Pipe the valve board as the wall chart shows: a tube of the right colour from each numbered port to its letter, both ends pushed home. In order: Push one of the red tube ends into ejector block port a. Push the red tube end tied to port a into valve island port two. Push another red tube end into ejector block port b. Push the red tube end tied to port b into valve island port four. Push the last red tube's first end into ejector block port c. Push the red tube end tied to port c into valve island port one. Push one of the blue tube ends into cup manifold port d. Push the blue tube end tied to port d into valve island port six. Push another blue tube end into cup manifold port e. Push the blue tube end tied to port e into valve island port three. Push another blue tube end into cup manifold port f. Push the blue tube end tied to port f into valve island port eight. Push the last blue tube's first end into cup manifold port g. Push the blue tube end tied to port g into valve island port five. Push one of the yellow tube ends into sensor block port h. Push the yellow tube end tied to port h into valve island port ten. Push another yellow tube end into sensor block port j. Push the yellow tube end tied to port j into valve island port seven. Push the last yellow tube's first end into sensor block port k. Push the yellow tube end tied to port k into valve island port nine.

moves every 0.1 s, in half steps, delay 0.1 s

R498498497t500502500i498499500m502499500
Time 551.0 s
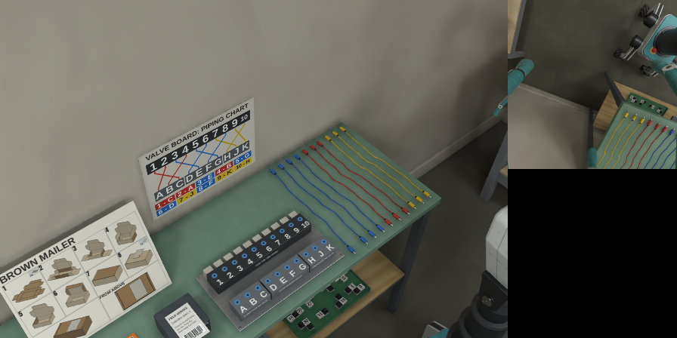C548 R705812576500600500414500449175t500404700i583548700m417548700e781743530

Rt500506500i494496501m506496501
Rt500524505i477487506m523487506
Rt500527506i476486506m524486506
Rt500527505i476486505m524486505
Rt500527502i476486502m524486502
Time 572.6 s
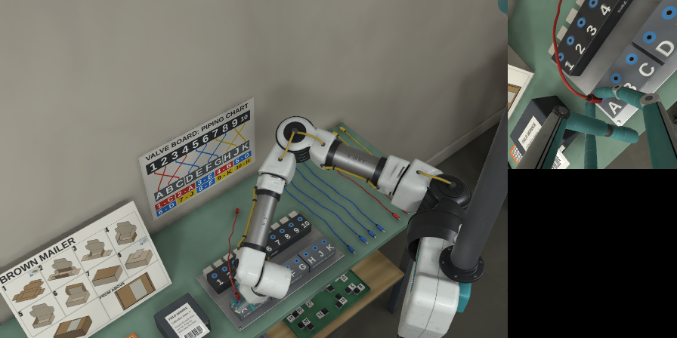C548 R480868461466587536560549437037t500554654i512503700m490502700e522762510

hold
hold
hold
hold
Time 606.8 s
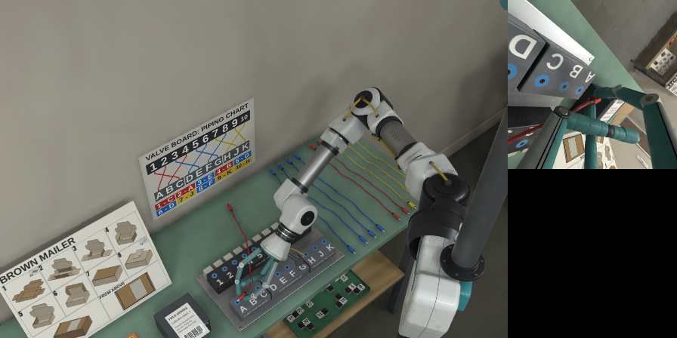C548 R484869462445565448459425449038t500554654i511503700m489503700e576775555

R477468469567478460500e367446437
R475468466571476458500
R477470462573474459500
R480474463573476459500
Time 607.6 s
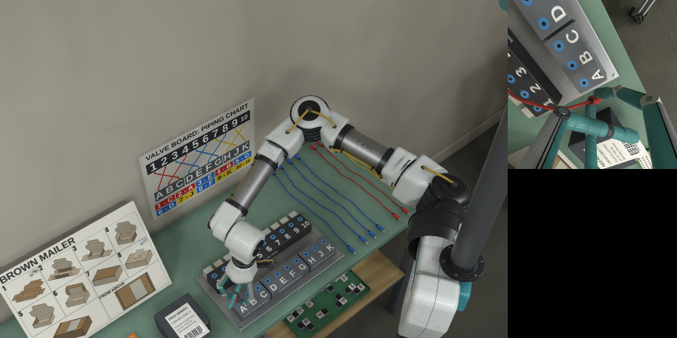C548 R479863456494599513464510407038t500554654i511503700m489503700e524755512

R491502482552482470500
R495512496542484477500
R499526510532488483500
R504532521e487518466
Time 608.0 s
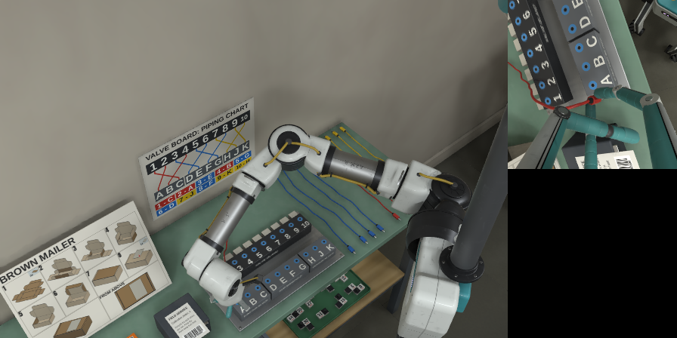C548 R478863456508591541478542412038t500554654i511503700m489503700e514757492

R507532524
R506522520503500501500
R504512509
hold
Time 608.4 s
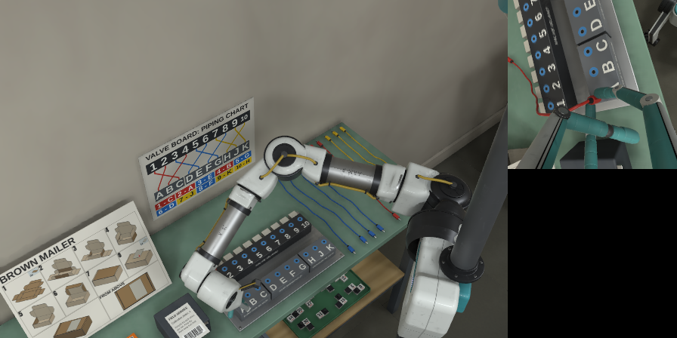C548 R479868460509588546481547414038t500554654i511503700m489503700e514758491

hold
hold
hold
hold
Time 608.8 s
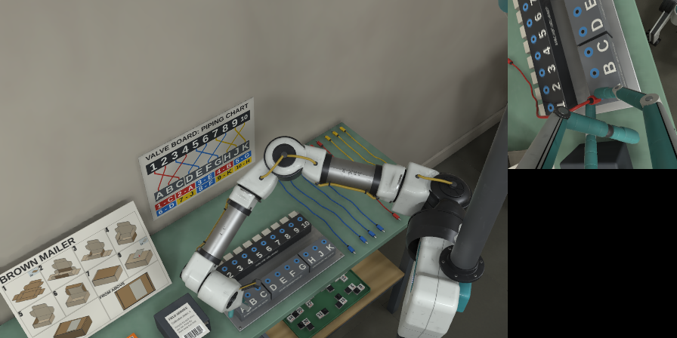C548 R479869460509588546481547414038t500554654i511503700m489503700e514759491

hold
R502498499
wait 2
R503506501506500498500
R504510502511500498500
R506514501
R503512501
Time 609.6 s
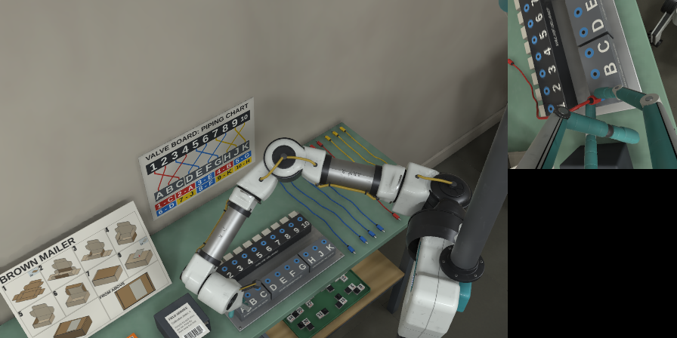C548 R479870461510587549481550416038t500554654i511503700m489503700e513760489

R503510501
R502508499
R501506497
R502506496
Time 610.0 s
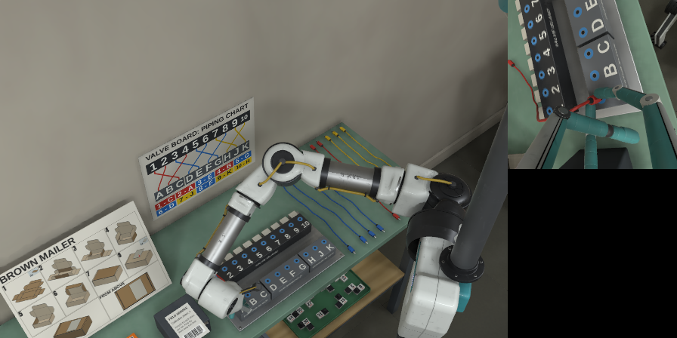C548 R480872462510586550481551416037t500554654i510503700m490503700e513761488

hold
hold
hold
R501500497t500499501i492499498
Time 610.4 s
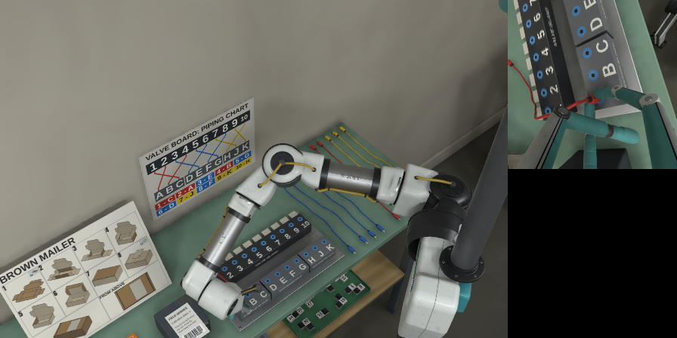C548 R480873461510586550481551416037t500554654i510502699m490501699e513762488

R498500497i493499498
R498502497
Ri492500498
R501502497i493500498m509499497
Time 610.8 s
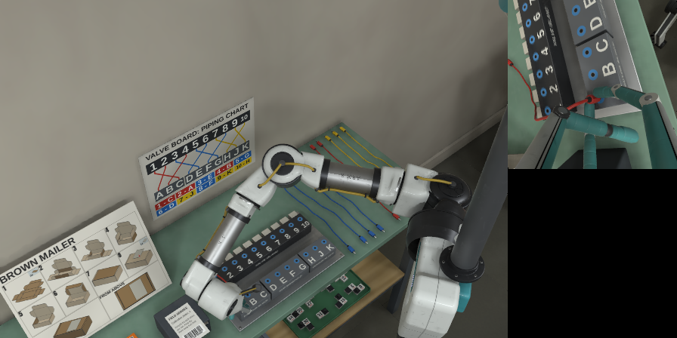C548 R479873461510586550481551416037t500553654i511501699m490501699e513762488

Rm509498497
hold
hold
R502502499
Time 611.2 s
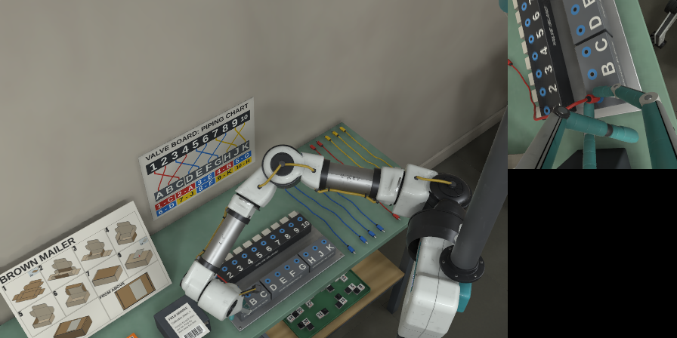C548 R479873461510586550481551416037t500553654i511500699m490500699e513762488

R501504497
hold
hold
hold
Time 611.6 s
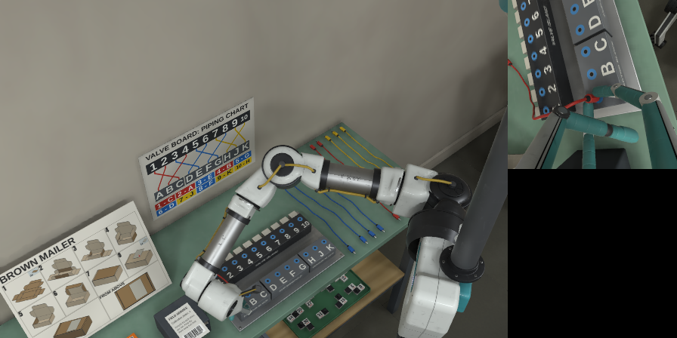C548 R479873461510586550481551416037t500553654i512500699m490499698e513763487

hold
R499502498
R499504498
hold
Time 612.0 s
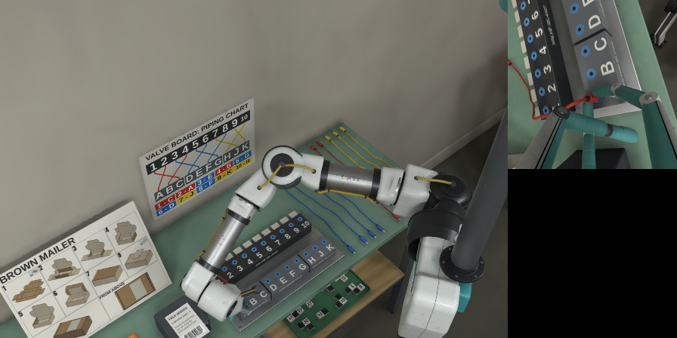C548 R479874461510586550481551416037t500553654i512499699m490498698e512763487

hold
R501500497
hold
hold
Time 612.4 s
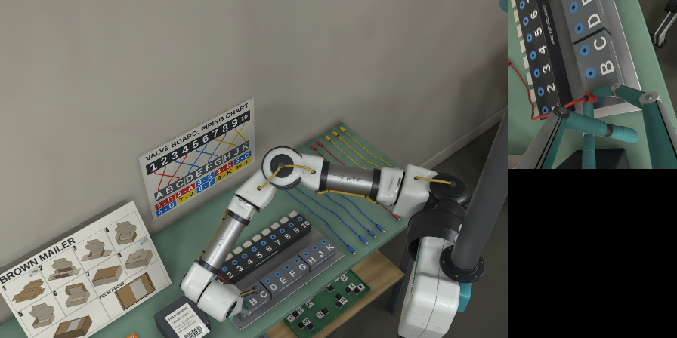C548 R479874461510586550481551416037t500553654i512500699m491498698e512763487

R501500497502500499500
R499500496
R499502496
R499504496
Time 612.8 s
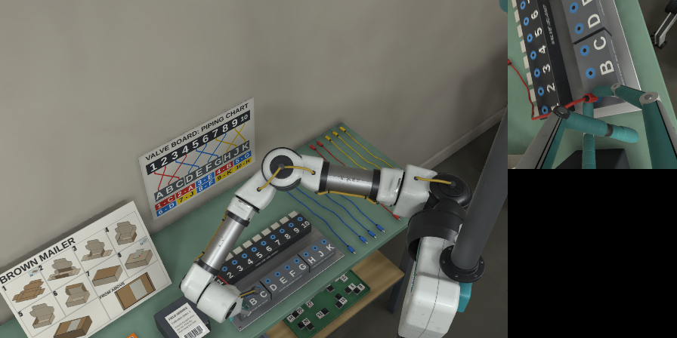C548 R479874461511585551482552417037t500553654i512500699m491498698e512763486

hold
hold
hold
R502502499
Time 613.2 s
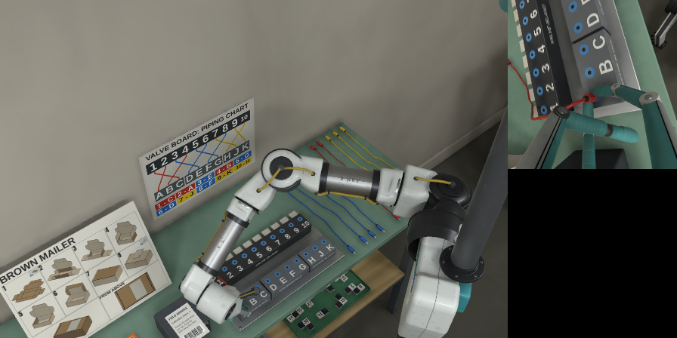C548 R479875460511585551482552417037t500553654i512500699m491498698e512764486

R502504499
hold
hold
hold
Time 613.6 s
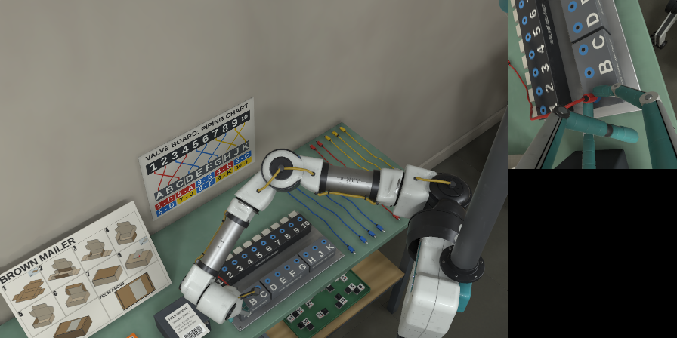C548 R479875461511585551482552417037t500553654i512500699m491498698e512764486

Ri509505500m493504499
Ri508505499m493504498
Ri507504498
Ri505504500m493505501
Ri502503502m496503502
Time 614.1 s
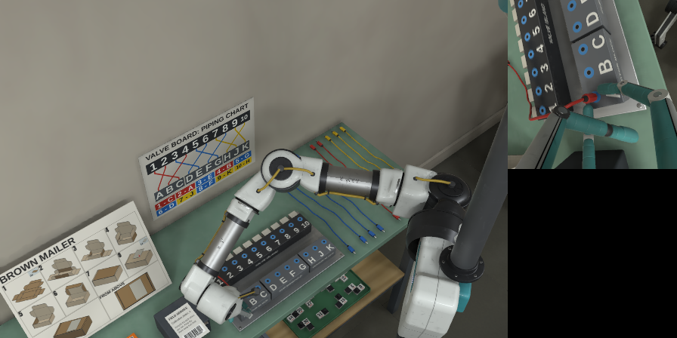C548 R479875461511586551482552416047t500553654i520504698m483503696e512764486

Ri498502503m498502502
Ri494501503m501500501
Ri492501502
Ri492502502m501500500
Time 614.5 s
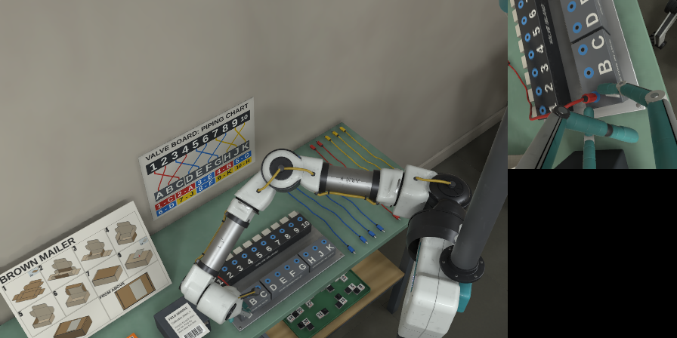C548 R479875460511586551482552416047t500553654i517503700m481505698e512764486

Ri495504501
Ri501506500
Ri504508498
Ri505507498
Ri505506498
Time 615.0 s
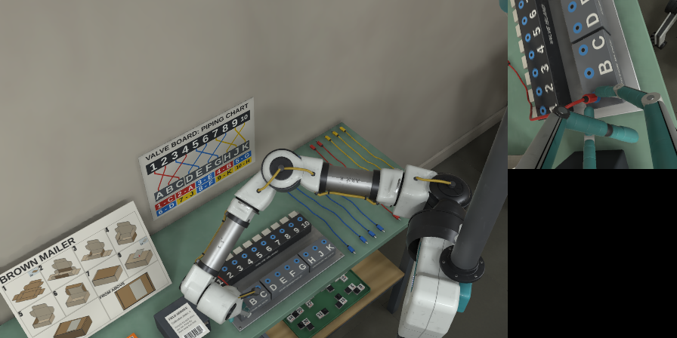C548 R479875461511585551482552417044t500553654i514504699m482505698e512764486

R502494499497500502500i510506500
R504484502492500503500i511504502
R506474508487500502500i510501504
R507468510484500501500i500495504
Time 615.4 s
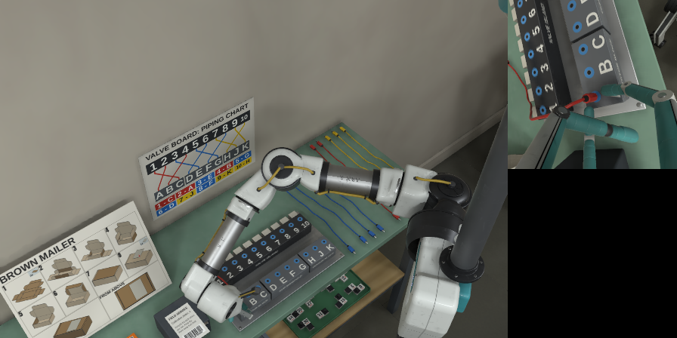C548 R479875461510586549481550416051t500553654i522509698m482505698e513763488

R505466511482500502500i493497501m501502501
R504470507485500503500i490500499m502503501
R503476505489500502500i493502498m502503501
hold
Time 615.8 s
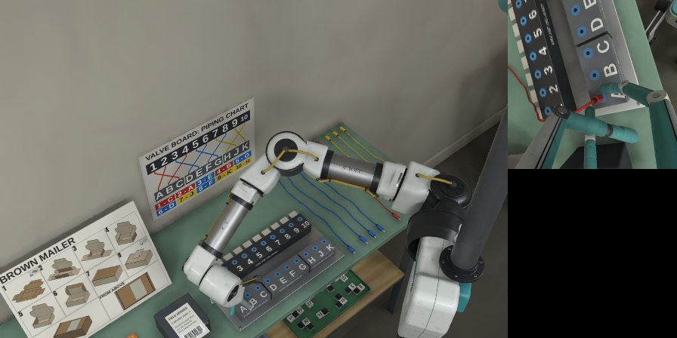C548 R480870462509591541481542411049t500553654i519507701m483507699e516759497

R502492499m501501500
hold
R503498498500500500500i499501500
hold
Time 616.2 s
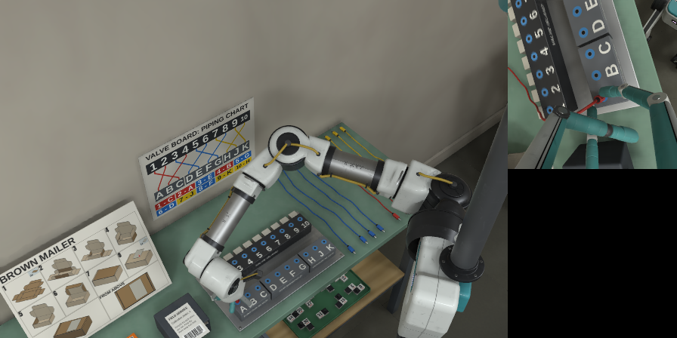C548 R480868462508592539481539410047t500553654i516508699m484509699e517758499

hold
R501498497i492495500m508496500
hold
hold
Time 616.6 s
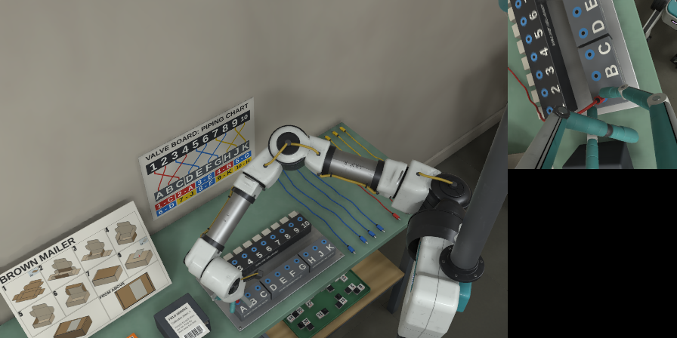C548 R480868462508592538481539410044t500553654i514508700m486508699e517758499

hold
Rm503498500
Ri498499500m504498500
Ri497499500m505498499
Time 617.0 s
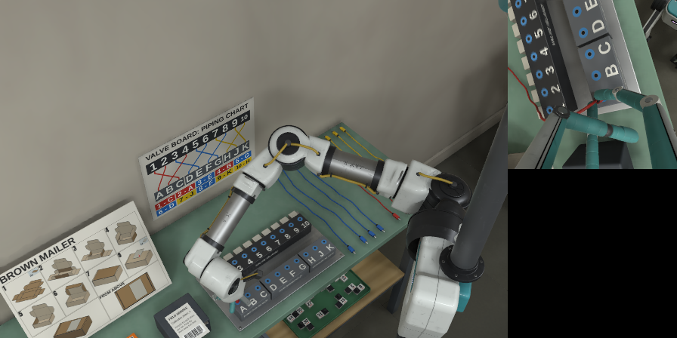C548 R480868462508592538481539410036t500553654i509504700m491505700e517758499

Ri495500499m506498498
Ri494500498m506499497
Ri493501498m507499497
Ri492501497m508500496
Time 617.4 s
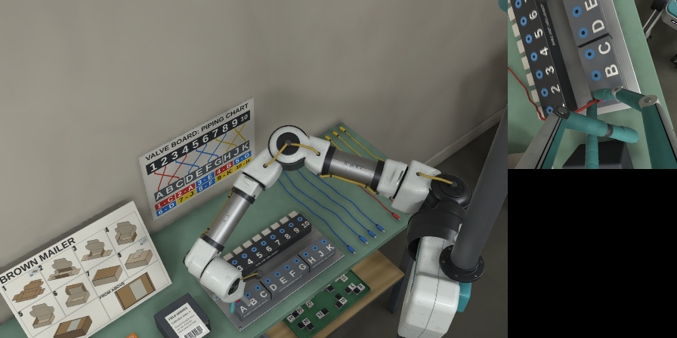C548 R480868462508592538481539410035t500553654i509504700m492504700e517758499

Ri491501496
hold
hold
R501502497
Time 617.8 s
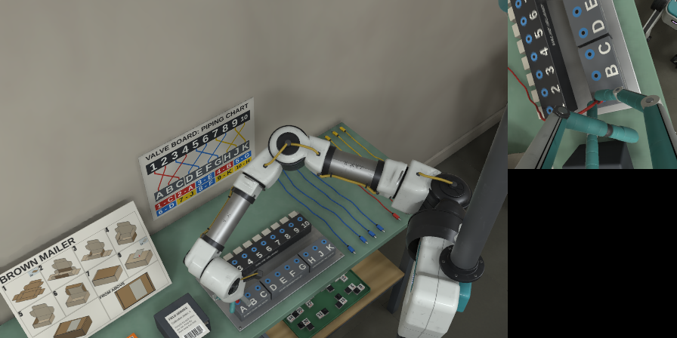C548 R480869462508592538481539410036t500553654i508506699m491504699e517758499

R501506497
R499508496
R499508496
Ri507500505m497502503
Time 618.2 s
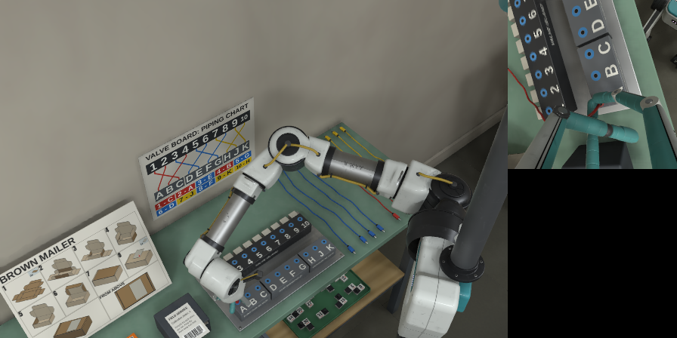C548 R480869462508592538481539410029t500553654i504504697m496502697e516759499

R501504497i507500505m497502503
Ri508502505m496504503
Ri504502502m494508504
Ri499501499m494512504
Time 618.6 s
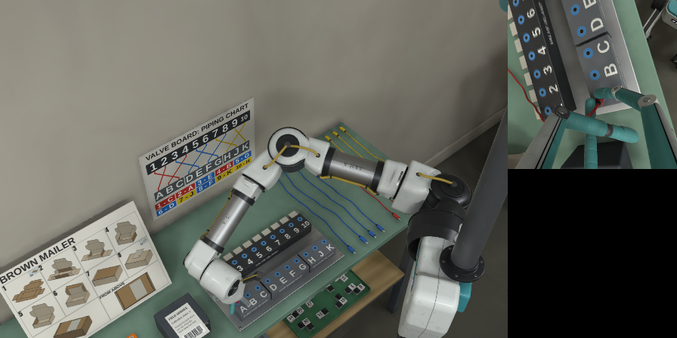C548 R480870462508592538481539410036t500553654i511504702m493501699e516759499

Ri496500498m496512502
R502498496m501507500
R498500494i497500498m506498496
R497502492i495501497m510489494
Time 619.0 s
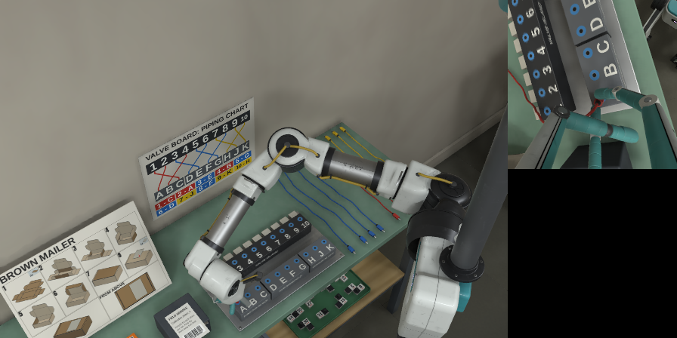C548 R480870462508592538481539410042t500553654i509504701m488514702e516759498

R498504494i494501497m512482493
Ri492503497m514478492
R502502496i489505498m514481493
Ri490506499m510493497
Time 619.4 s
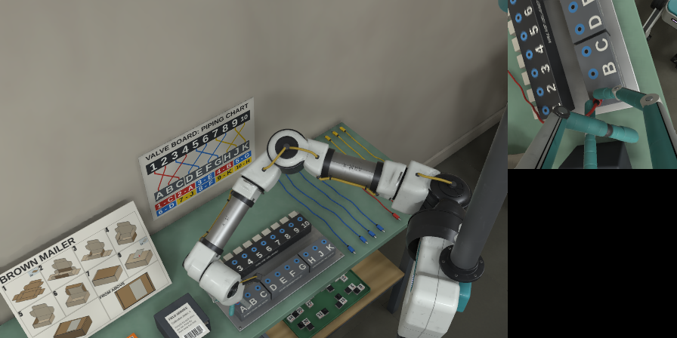C548 R479871462509592539481539410032t500553654i507503698m499493694e516760498

Ri492508501m496508504
R498498497i495509503m492514506
Ri498510503m491513505
Ri501506502m494510503
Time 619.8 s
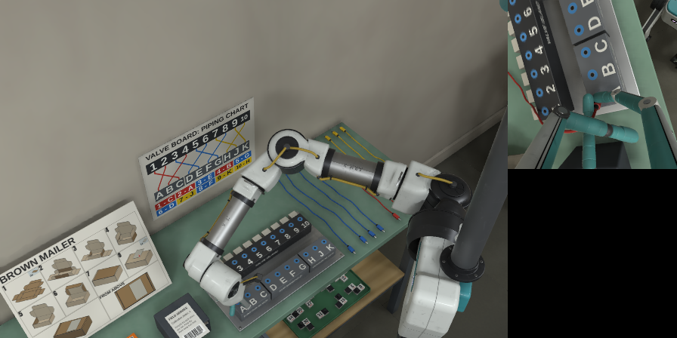C548 R480871462509592538481539410031t500553654i504507700m498496697e516760498

R499498498i504501500m493512503
R502496499i506493498m493513503
R503494501i506490497m493512503
Ri501495498m497506501
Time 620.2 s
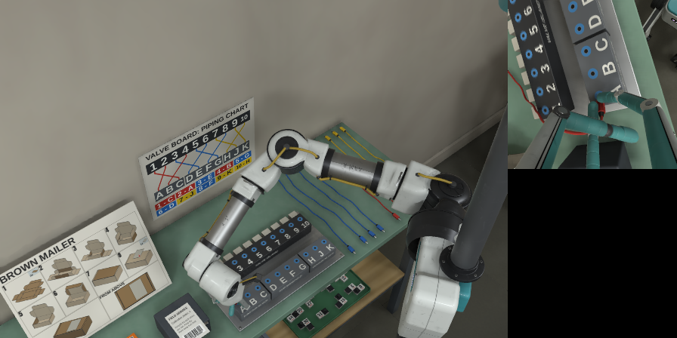C548 R479871462508592539481539410040t500553654i509506700m489510701e516760498

Ri498500500m503497499
Rm507492497
hold
Ri499500500
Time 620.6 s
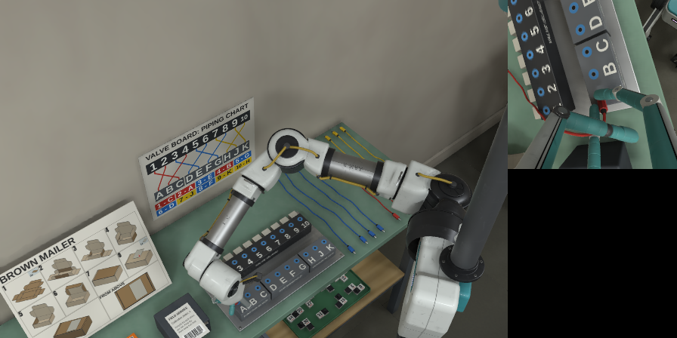C548 R479871462508592538481539410038t500553654i508504699m489509701e516759498

Ri509506500m491504500
hold
hold
hold
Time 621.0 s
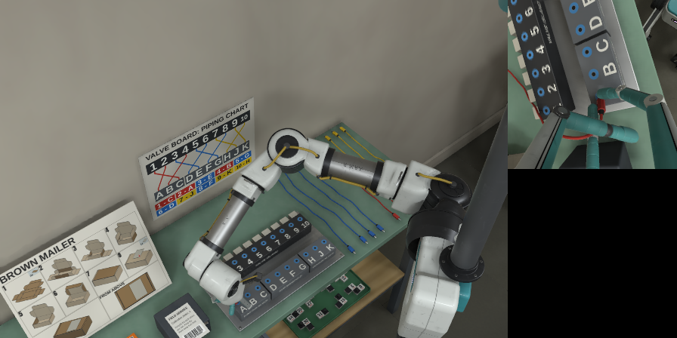C548 R479871462508592538481539410045t500553654i515508700m485509699e516759498

hold
hold
hold
hold
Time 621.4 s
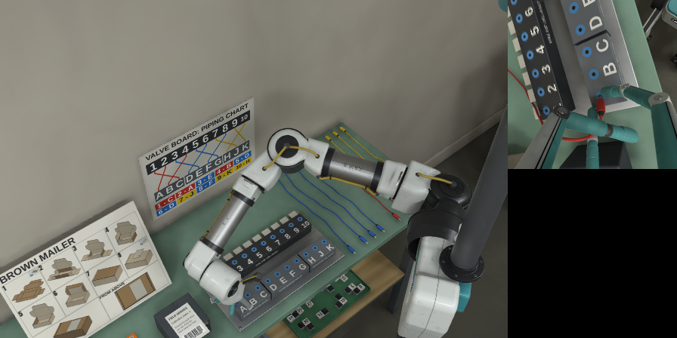C548 R479871462508592538481539410049t500553654i517510700m483510700e516759498

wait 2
R499500496501512497500
R497502492502524496500
R495504489503532493500
R493504490503534493500
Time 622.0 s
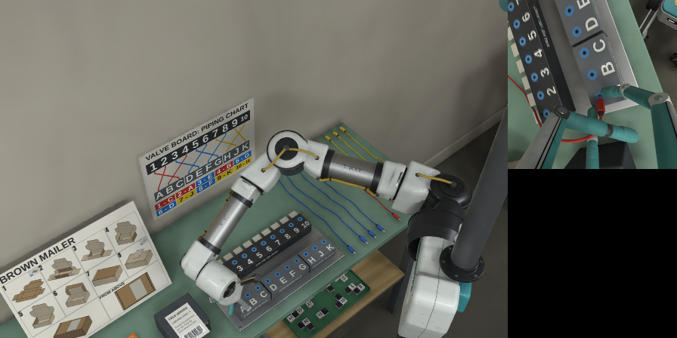C548 R479871461514591538472540413049t500553654i517510700m483510700e515762496

R493506490503534493500
R494504492504536495500m501500500
R494504492506536494500
R494502492506536494500
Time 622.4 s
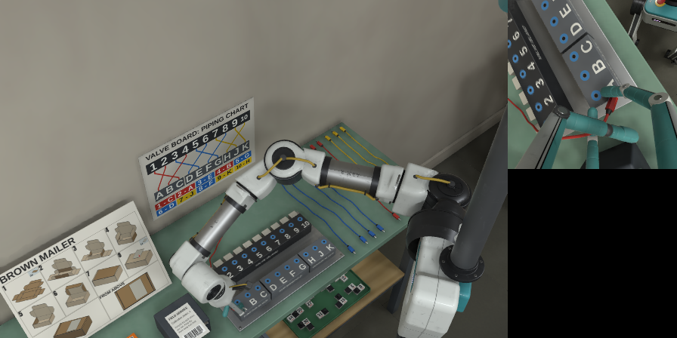C548 R479872460524590536458543420049t500553654i517510700m483510700e514765494

R494500494506534494500
R497500495503532493500
R497498495502524496500
hold
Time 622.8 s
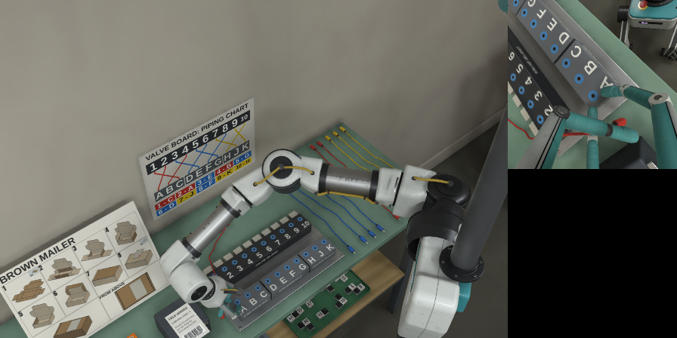C548 R478872459535588532444547432049t500553654i517510700m483510700e513770490

hold
hold
hold
hold
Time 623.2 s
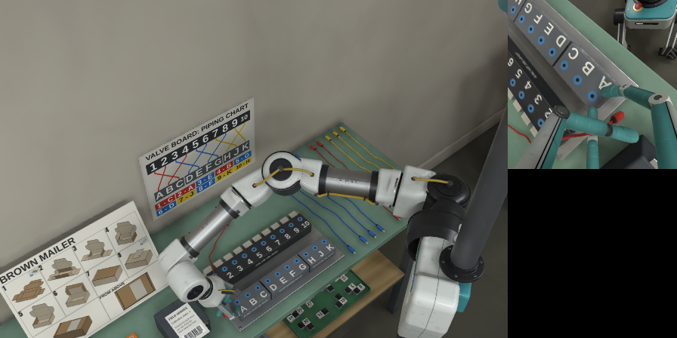C548 R478872459536588531443547433049t500553654i517510700m483510700e513771490

hold
hold
R502490499
R502484499
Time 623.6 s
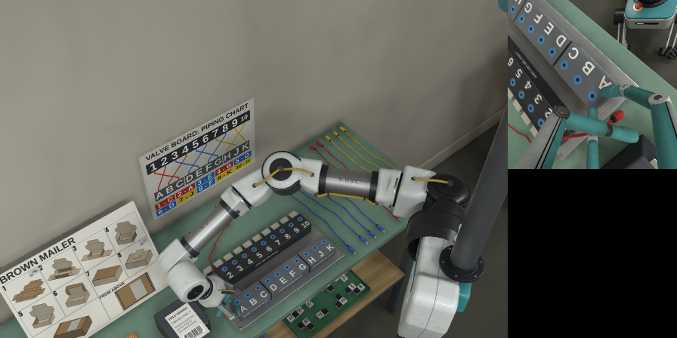C548 R478872459536588531443547433049t500553654i517510700m483510700e513771490

R500474500
R500470500
R498462501
R502458503
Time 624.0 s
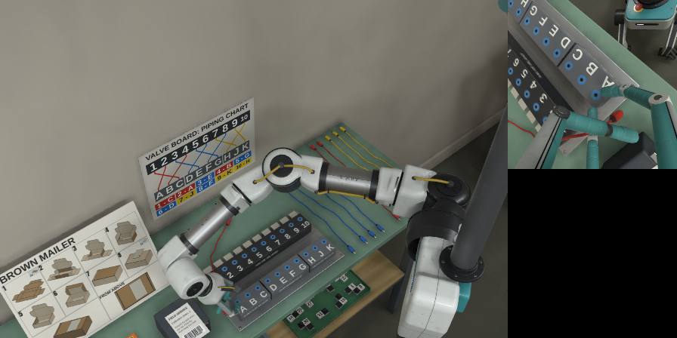C548 R478868459536588531443547433049t500553654i517510700m483510700e513769490

R508460509
R517468515
R524480522
R529488526
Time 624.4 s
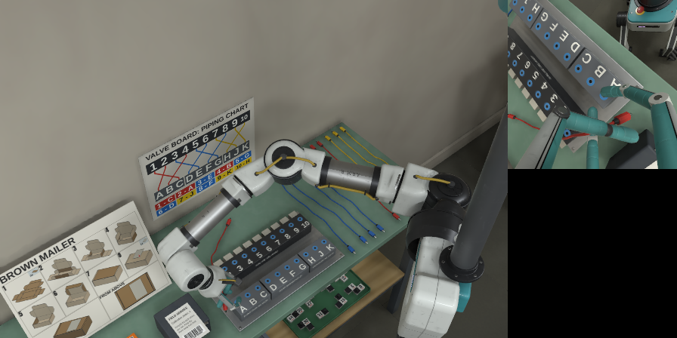C548 R479862461536588531443547433049t500553654i517510700m483510700e514764493

R532494527
R529494526
R527496523
R524496518500500500500
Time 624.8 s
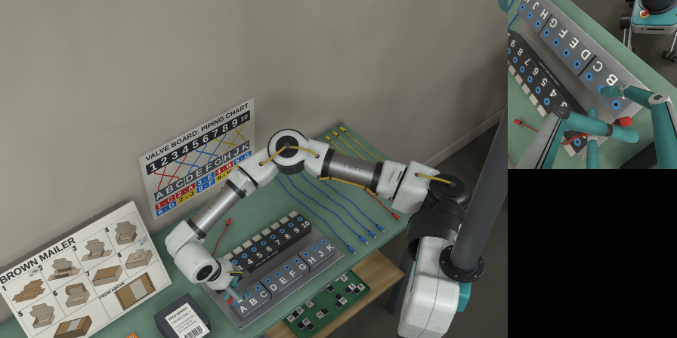C548 R485862467536588531443547433049t500553654i517510700m483510700e517761501

R522496514
R518496512
R514496510
R512498507
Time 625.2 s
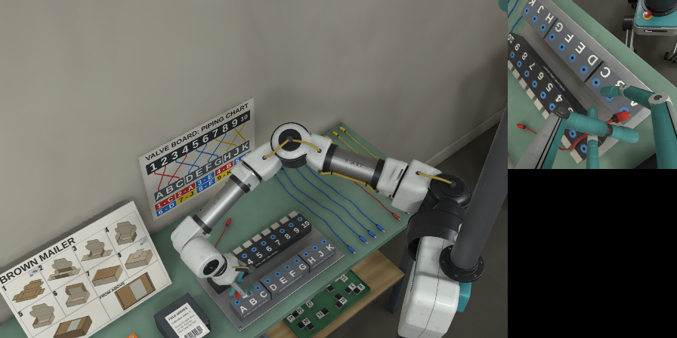C548 R488861469536588531443547433049t500553654i517510700m483510700e519760505

R507498503
R504498499
hold
hold
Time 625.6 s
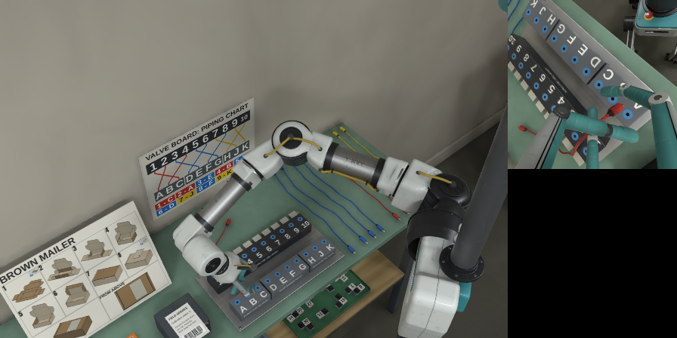C548 R489861470536588531443547433049t500553654i517510700m483510700e519760506

hold
hold
hold
hold
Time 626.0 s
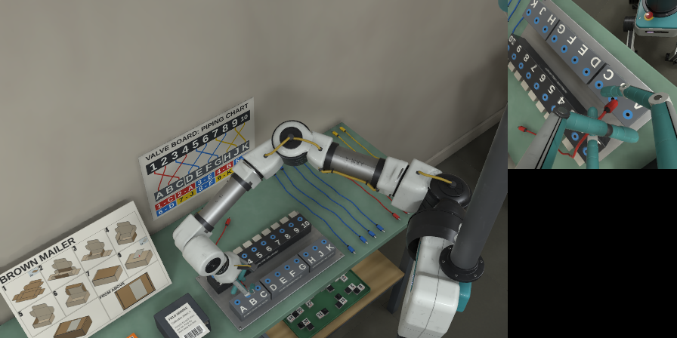C548 R489861470536588531443547433049t500553654i517510700m483510700e519760506

hold
hold
hold
hold
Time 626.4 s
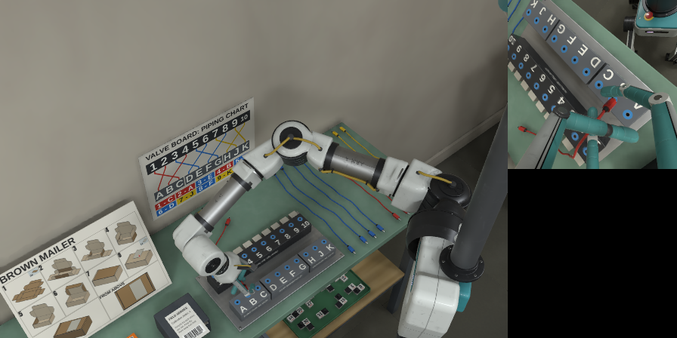C548 R489861470536588531443547433049t500553654i517510700m483510700e519760506

hold
R502504499501498502500
R502510499
R503518498502496503500
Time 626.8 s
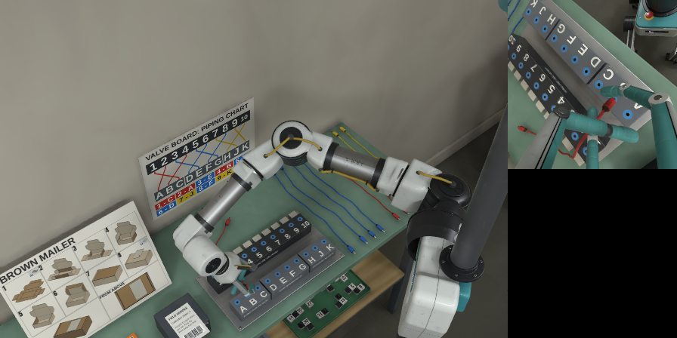C548 R489862470535588532443547432049t500553654i517510700m483510700e519760505

R503522498503496505500
R505528497506494506500e494502487
R505532497504492507500
R506532501498490511500
